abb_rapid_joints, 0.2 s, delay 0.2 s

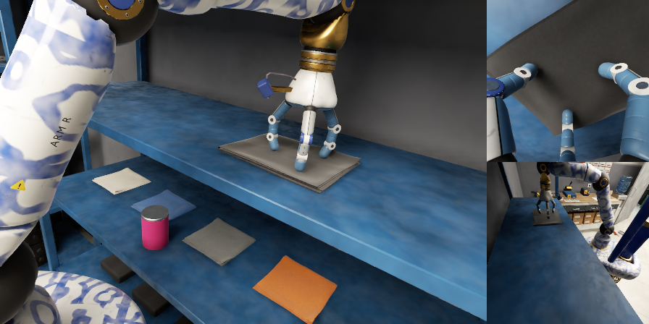R joints -16 21 15 70 -5 90 -43, 483 214 1239, -1 1 -100, 28 96 0, 91, tips 0 -53 147, 47 26 147, -47 26 147. Torso joints 591. Camera 295 -276 1424, 15 91 -39, 99 -13 10
MoveAbsJ [-16.1,20.9,15.2,69.6,-4.8,90.3,-43.4], vmax, fine, tool0;
g_MoveTo 91.1;
Set_thumb [0.0,-53.2,146.9];
Set_index [47.0,26.4,147.2];
Set_middle [-46.6,26.4,146.9];
Set_torso [591.2];

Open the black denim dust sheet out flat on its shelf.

MoveAbsJ [-15.7,22.1,15.1,64.9,-5.3,94.0,-45.3], vmax, fine, tool0;
g_MoveTo 87.2;
Set_thumb [0.0,-52.6,146.7];
Set_index [46.3,26.4,147.0];
Set_middle [-45.7,26.1,146.7];
